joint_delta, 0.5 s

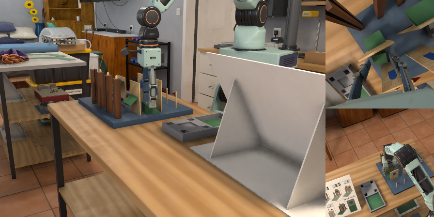R joints -2 46 -18 96 20 42 5, 544 -105 888, -1 0 -100, -51 -86 0, 68. Torso joints 405. Base. Camera 1335 655 1183, -72 -63 -29, -66 75 1

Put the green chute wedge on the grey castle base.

R505518507499506482496500 B500500500
